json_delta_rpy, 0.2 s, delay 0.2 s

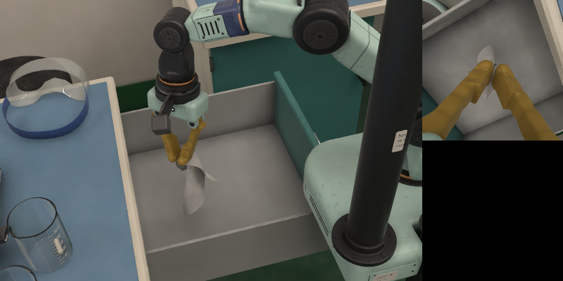R 174 361 241, -13 11 -98, 67 74 -1, 2. Camera -449 408 889, 70 -11 -71, -23 -97 -7

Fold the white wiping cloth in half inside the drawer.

{"arm": {"grip": 0.00}}
